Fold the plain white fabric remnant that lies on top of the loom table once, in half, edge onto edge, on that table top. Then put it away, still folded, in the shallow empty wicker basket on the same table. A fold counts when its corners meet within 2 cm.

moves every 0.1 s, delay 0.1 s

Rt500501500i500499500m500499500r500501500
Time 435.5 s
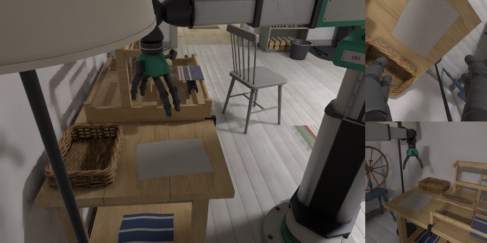C532 R480593423500600500575500434126t518426647i518574647m482574647r482426647e505532428

R500500500500502500500t500509500i500491500m500491500r500509500
R501500501500504500500t500512500i500488500m500488500r500512500
R502500502500508500500t500511500i500489500m500489500r500511500
R503500503500513500500t500508499i500490499m500490499r500510499
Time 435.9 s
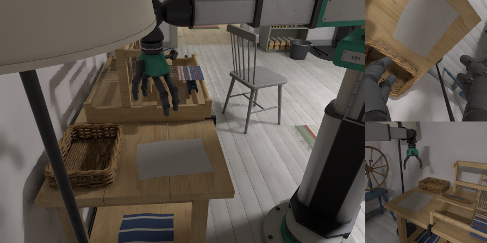C532 R481593423500600500572500431112t518436647i518564647m482564647r482436647e505532429

R503500504500516500500t500506500i500489500m500489500r500511500
R503500505500517500500t500505500i500489500m500489500r500511500
R504500505500518500500t500506500i500495500m500495500r500505500
R504500504500518500500t500507500i500496500m500496500r500504500
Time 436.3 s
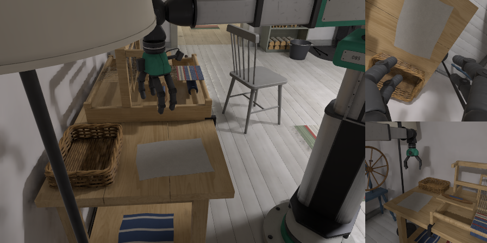C532 R482593425500600500553500415092t518444647i518552647m482552647r482448647e506532430

R504500504500518500500t500508500i500496500m500496500r500504500
R503500505500518500500t500501501i500492500m500492500r500508500
R503500505500518500500t500513500i500474497m500474497r500526497
R504500505500518500500t500502500i500499500m500499500r500501500
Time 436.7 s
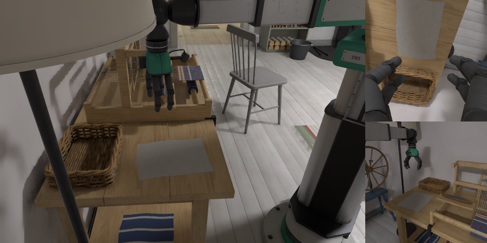C532 R484593427500600500527500404079t518450647i518546647m482546647r482454647e508532432

R504500505500518500500t500512499i500488499m500488499r500512499
R504500505500517500500t500496500i500513501m500513501r500487501
R503500504500517500500t500496500
R503500504500518500500t500494500
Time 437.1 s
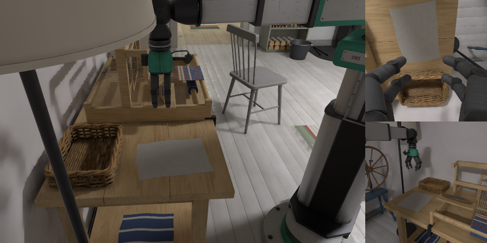C532 R485593429500600500500500400066t518457647i518539647m482539647r482461647e510532434

R504500504500518500500
R504500504500518500500
R504500505500518500500
R504500505500518500500
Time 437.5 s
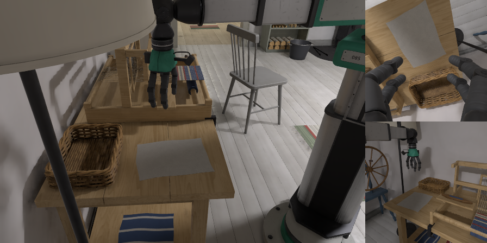C532 R487593431500600500473500404077t518453647i518547647m482547647r482453647e511532435

R504500505500517500500
R503500504500517500500
R503500504500518500500
R504500505500518500500
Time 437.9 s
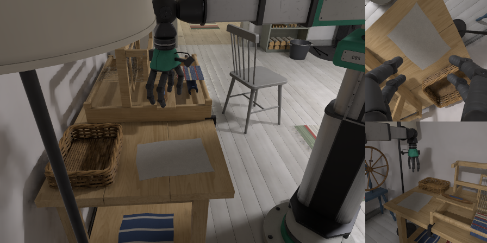C532 R489593433500600500445500417077t518453647i518547647m482547647r482453647e513532438

R504500505500518500500
R504500505500518500500
R504500505500518500500
R504500505500517500500
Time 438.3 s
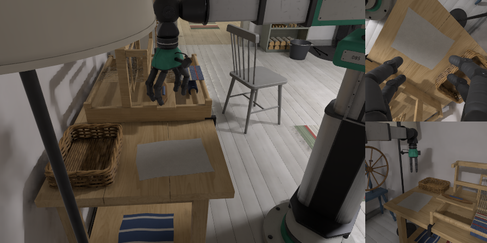C532 R490593435500600500426500432077t518453647i518547647m482547647r482453647e515532439

R503500504500517500500
R503500504500518500500
R504500504500518500500
R504500504500518500500
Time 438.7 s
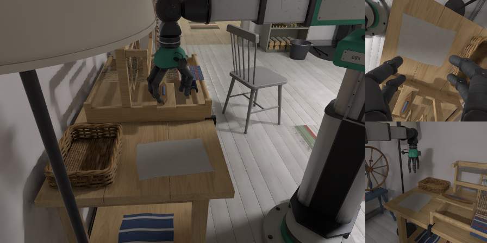C532 R492593437500600500411500455077t518453647i518547647m482547647r482453647e516532441

R503500504500516500500
R503500504500514500500
R503500503500511500500
R502500502500508500500
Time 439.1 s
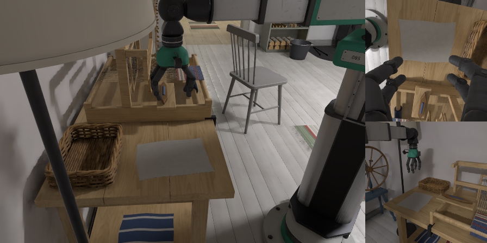C532 R493593439500600500403500477077t518453647i518547647m482547647r482453647e518532442

hold
hold
hold
R500501500
R500505500e499505501
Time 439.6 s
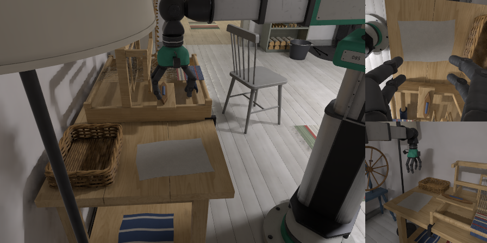C532 R494593439500600500402500482077t518453647i518547647m482547647r482453647e519532443

R500510500e499510501
R500516500e499516500
R500520500e499520500
R500524500e499521500
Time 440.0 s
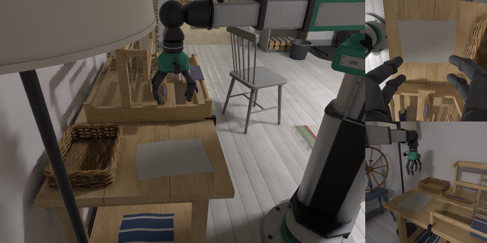C532 R494598439500600500402500482077t518453647i518547647m482547647r482453647e519536443

R500528500e499522500
R500528500e499522500
R500528500e499521500
R500529500e499522500
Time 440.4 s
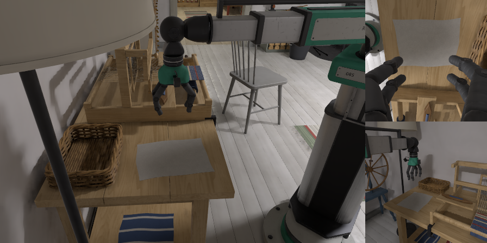C532 R494610439500600500402500482077t518453647i518547647m482547647r482453647e519548443

R500529500e499521500
R500528500e499522500
R500528500e499522500
R500528500e499522500
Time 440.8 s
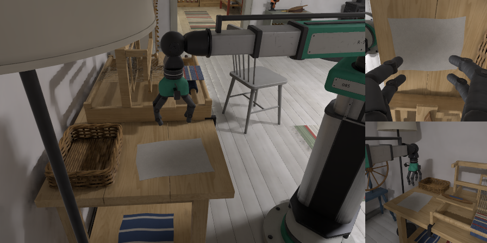C532 R494618439500600500402500482077t518453647i518547647m482547647r482453647e519556443

R500529500e499522500
R500528500e499521500
R500528500e499522500
R500528500e499522500
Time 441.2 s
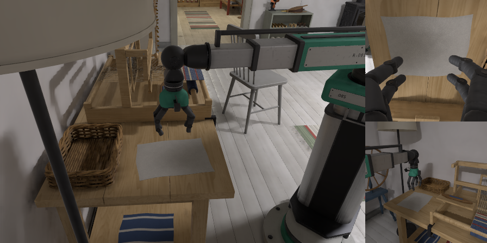C532 R494628439500600500402500482077t518453647i518547647m482547647r482453647e519566443

R500528500e499521500
R500528500e499522500
R500528500e499522500
R500528500e499522500
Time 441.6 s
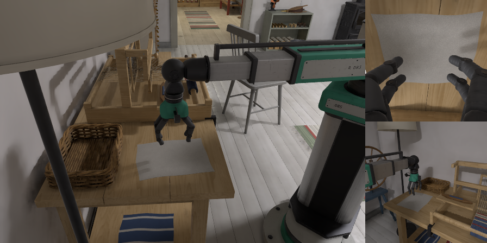C532 R494638439500600500402500482077t518453647i518547647m482547647r482453647e519576443

R500526500e499522500
R500523500e499521500
R500517500e499517500
R500509500e499509500
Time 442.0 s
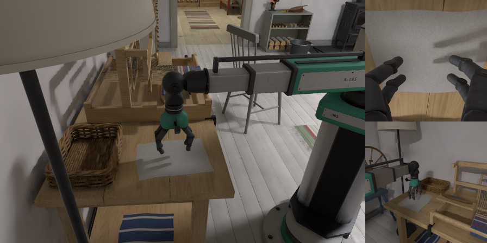C532 R494648439500600500402500482077t518453647i518547647m482547647r482453647e519586443

hold
hold
R496499499
R493500498500501500500
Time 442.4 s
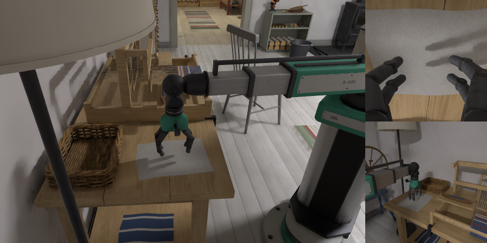C532 R494649439500600500402500482077t518453647i518547647m482547647r482453647e519588443

R492500498
R493500498
R495500499
hold
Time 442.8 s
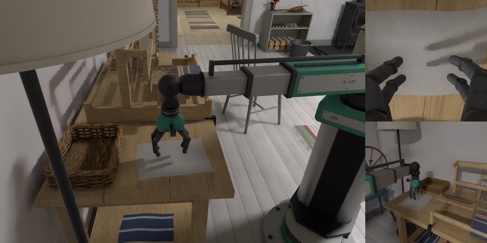C532 R490649439500600500402500483077t518453647i518547647m482547647r482453647e515588442

hold
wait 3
R500501500
R500502500
R500502500
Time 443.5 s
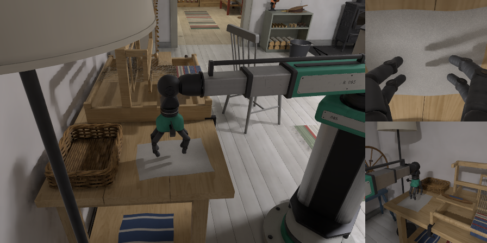C532 R490650439500600500402500483077t518453647i518547647m482547647r482453647e515588442

R500502500
R500503500
R500503500
R500504500
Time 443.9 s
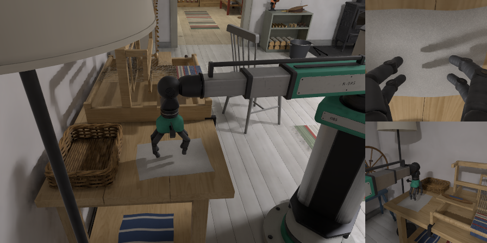C532 R490651439500600500402500483077t518453647i518547647m482547647r482453647e515589442

R500504500
R500504500
R500504500
R500505500
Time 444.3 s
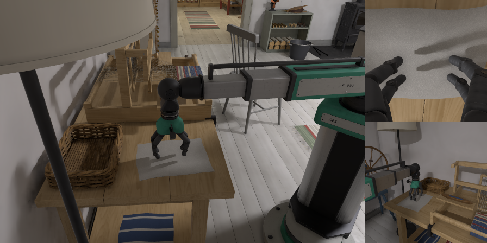C532 R490652439500600500402500483077t518453647i518547647m482547647r482453647e515591442

R500505500
R500505500
R500505500
R500505500
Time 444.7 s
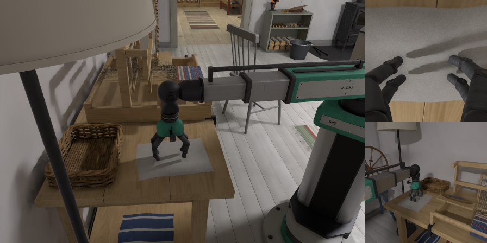C532 R490655439500600500402500483077t518453647i518547647m482547647r482453647e515593442

R500505500
R500505500
R500505500
R499500500e500499500
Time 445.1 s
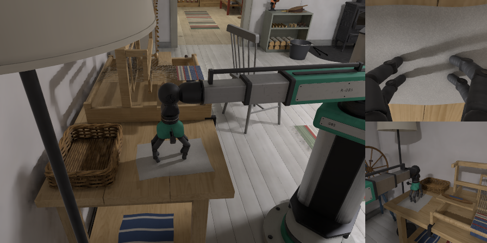C532 R490656439499600500402500483078t518453647i518548646m482548646r482454646e515595442

hold
Rr500499501
hold
hold
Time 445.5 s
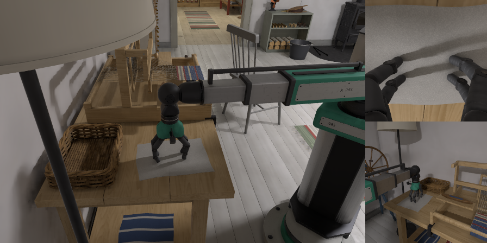C532 R490656439500600500402500483078t518453647i518547647m482547647r482453647e515595442

hold
hold
R500501500
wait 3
Rt500504500i500495500m500495500r500505500
hold
Rt500504500i500495500r500505500
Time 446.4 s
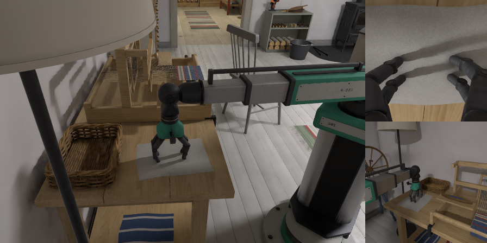C532 R490656439500600500402500483076t518455647i518547646m482546647r482454646e515595442

Rt500504500i500495500m500495500r500506500
Ri500494500m500495500
Rt500505500r500506501
Rt500505500i500495501m500495501r500506501
Rt500505500i500495501m500495501
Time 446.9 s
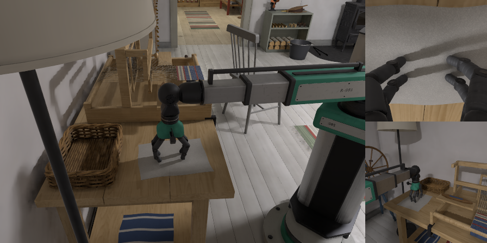C532 R490656439500600500402500483067t518459647i518542646m482543646r482457646e515595442

Rt500505499i500495500m500495500
Rt500505500i500495500m500495500r500505500
Rt500505500i500495500m500495500
Rt500504500i500495500m500495500
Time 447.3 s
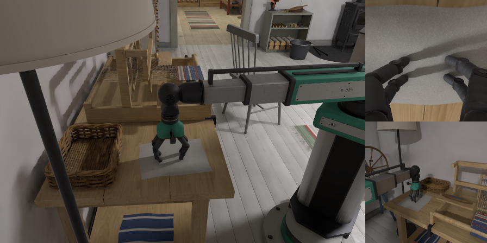C532 R490656439500600500402500483058t518466646i518540646m482540646r482458646e515595442

Rt500505500r500500501
Rt500505500i500495500m500495500
Rt500505500i500495500m500495500
Rt500505500i500495500m500495500
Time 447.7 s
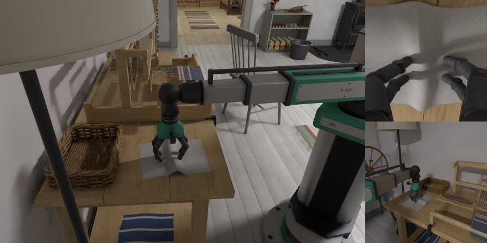C532 R490656439500600500402500483051t518470647i518537646m482537646r482459646e515595442

Rt500505500m500495500
Rt500505500i500495500m500495500
Rt500505500m500495500r500499500
Rt500501500i500495500
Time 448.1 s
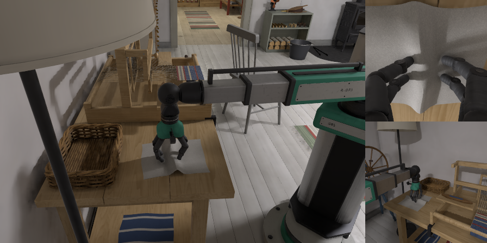C532 R490656439500600500402500482045t518473647i518533646m482533646r482460646e515595442

Rm500495500
Ri500496500
Ri500496500
Ri500496500m500496500
Ri500496500m500496500
Ri500496500m500496500
Ri500496500m500496500
Ri500499500m500496500
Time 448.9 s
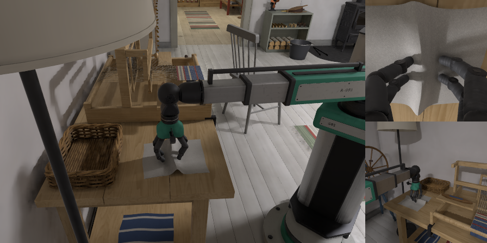C532 R490656439500600500402500482041t518472647i518530646m482529646r482460646e515595442

Ri500501500m500499500
Rt500505499i500494499m500494499r500507500
Rt500509497i500487497m500488497r500514498
Rt500513497i500482496m500483496r500519498
Rt500511497i500484496m500485496r500517497
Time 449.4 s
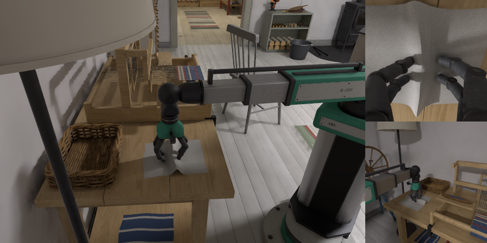C532 R490656439500600500402500482034t518476646i518526645m482525645r482464646e515595442

Rt500509498i500489497m500489497r500512498
Rt500508498i500491498m500491498r500509498
Rt500506499m500493499r500507499
Rt500505500i500495500
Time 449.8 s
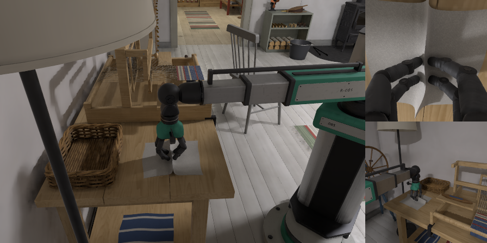C532 R490657439500600500402500483005t518489643i518509641m482509641r482481643e515595442

Rt500505500i500495499m500495499r500505499
Ri500494499
Rt500506499i500493498m500496500r500504500
Rt500507498i500492497m500496499r500504499
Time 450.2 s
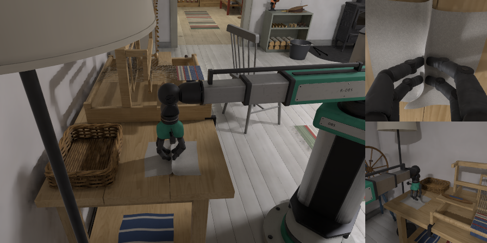C532 R490656439500600500402500483000t518491644i518508643m482504641r482487642e515595442

Ri500491497m500495499r500505499
Rt500508497i500490496m500494498
Rr500506498
R500499500t500509497i500489496m500494498r500506498
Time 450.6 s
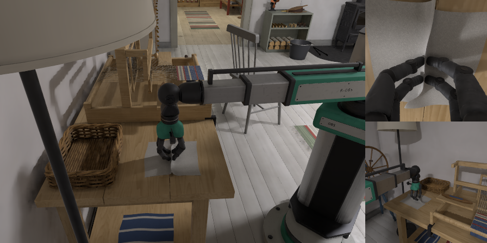C532 R490656439500600500402500483000t518492645i518508643m482503642r482487643e515595442

R500496500e500496500
R500489500r500507498e500489500
R500481500t500510496i500488495m500493497e500482500
R500475500r500508498e500478500
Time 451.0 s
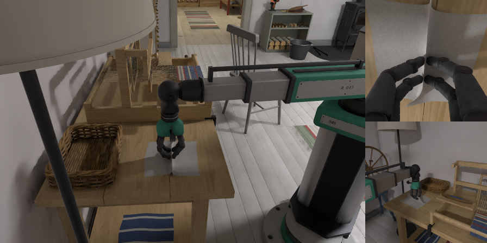C532 R490653439500600500402500483000t518492645i518508644m482503642r482487644e515593442

R500471500i500487495m500492497e500478500
R500471500r500508497e500478500
R500471500e500479500
R500472500t500511495i500486494m500491496r500509496e500478500
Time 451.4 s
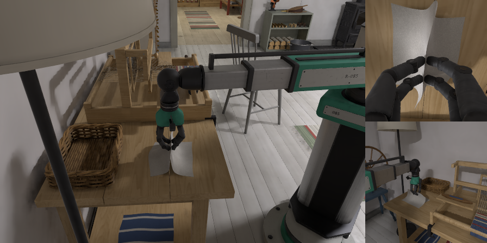C532 R490642439500600500402500483000t518492646i518508645m482503643r482487644e515580442

R500472500e500478500
R500472500e500478500
R500472500e500478500
R500475500e500478500
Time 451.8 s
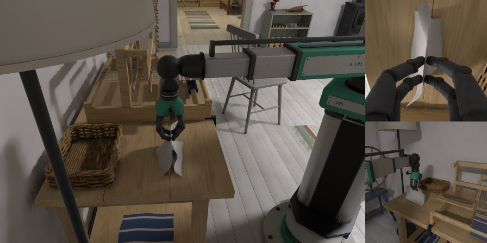C532 R490633439500600500402500483000t518492646i518508645m482503643r482487644e515573442

R500481500e500481500
R500490500e500490500
Rr500509497
hold
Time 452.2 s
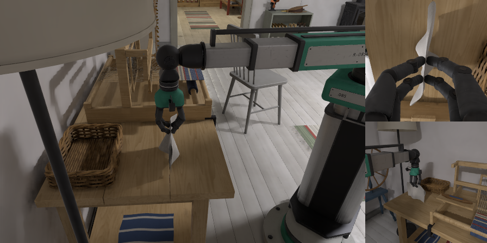C532 R490626439500600500402500483000t518492646i518508645m482503643r482487644e515565442

hold
hold
hold
hold
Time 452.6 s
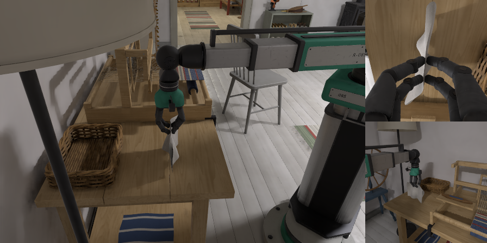C532 R490627439500600500402500483000t518492646i518508645m482503643r482487644e515565442

hold
hold
hold
hold
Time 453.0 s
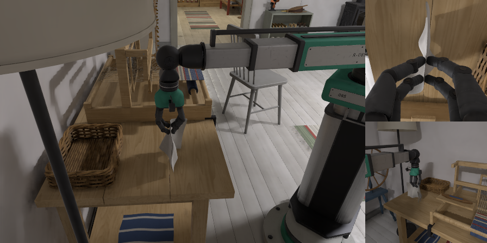C532 R490627439500600500402500483000t518492646i518508645m482503644r482487644e515565442

hold
hold
hold
hold
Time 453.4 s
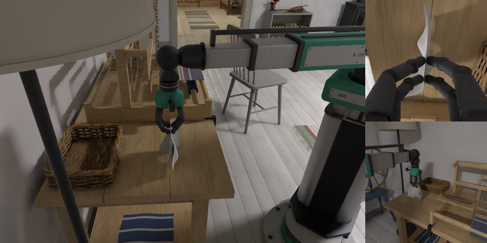C532 R490627439500600500402500483000t518492646i518508645m482503644r482487644e515565442

hold
hold
hold
hold
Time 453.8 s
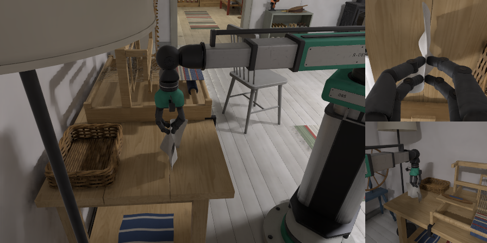C532 R490627439500600500402500483000t518492646i518508645m482503644r482487644e515565442

hold
hold
hold
hold
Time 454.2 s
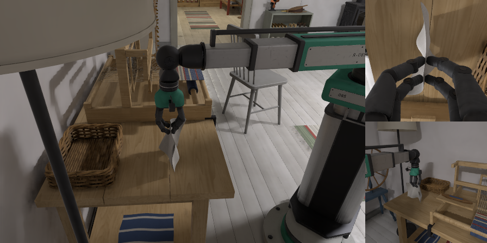C532 R490627439500600500402500483000t518492646i518508645m482503644r482487644e515565442

hold
hold
hold
hold
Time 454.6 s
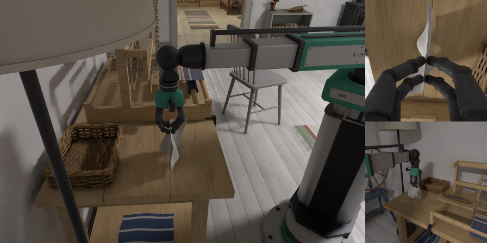C532 R490627439500600500402500483000t518492646i518508645m482503644r482487644e515565442

hold
hold
hold
R504500500
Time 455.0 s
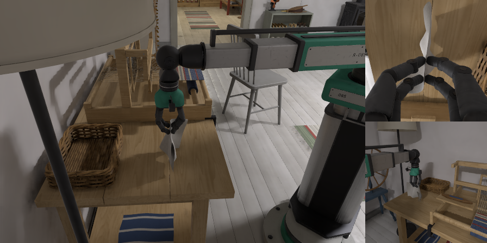C532 R490627439500600500402500483000t518492646i518508645m482503644r482487644e515565442

R510500501
R518500501500501500500
R526500502500502500500t500511495
R534500502
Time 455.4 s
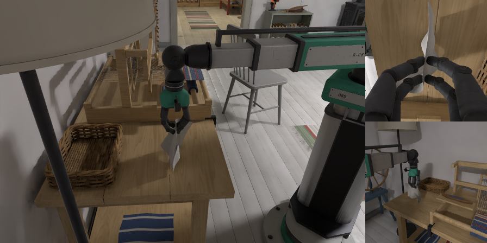C532 R496627439500600500401500484000t518492646i518508645m482503644r482487644e519565442

R538500503500502499500
R538500503500502499500
R538500503500502500500
R539500503500502500500
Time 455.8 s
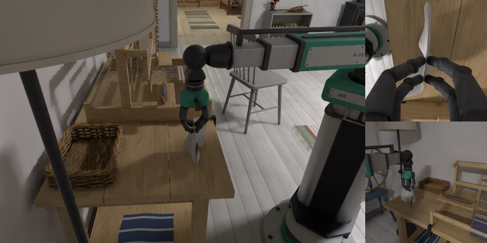C532 R512627440500600500401500486000t518492646i518508645m482504644r482487644e535565444

R539500503500502499500
R538500503500502499500
R538500503500502499500
R538500503500502499500
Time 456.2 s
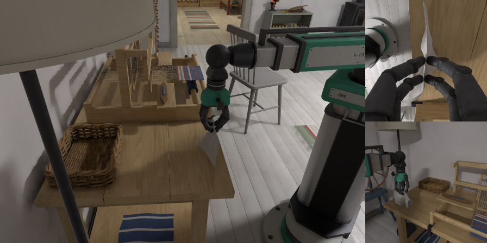C532 R529627442501600500401501490000t518492646i518508645m482504644r482487644e552565445

R536500502
R531500502500501500500
R525500502500502500500
R517500501
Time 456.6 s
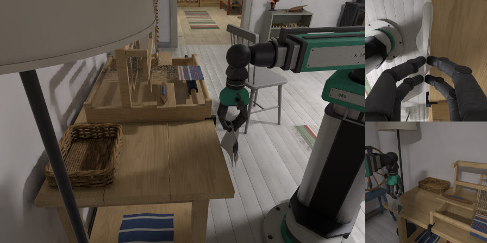C532 R544627442501600500400501492000t518492646i518508645m482504644r482487644e567565447

R510500501
hold
R501500500
hold
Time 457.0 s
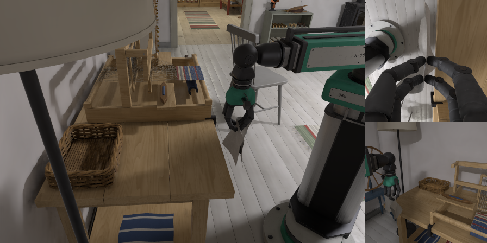C532 R548627443501600500400501493000t518492646i518508645m482504644r482487644e572565447

hold
hold
hold
hold
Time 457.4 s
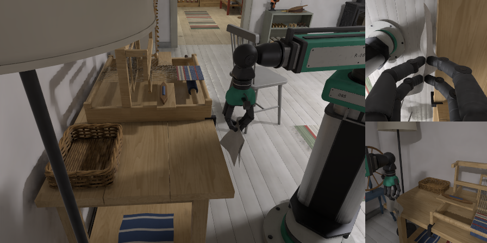C532 R548627443501600500400501493000t518492646i518508645m482504644r482487644e572565447

hold
R500502500
R500508500e500508500
R500516500e500516500
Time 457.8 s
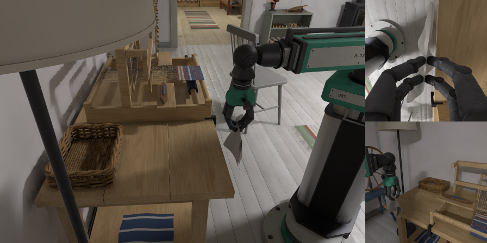C532 R548627443501600500400501493000t518493646i518508645m482504644r482488644e572566447

R500523500e500520500
R500528500e500522500
R500528500e500522500
R500528500e500522500
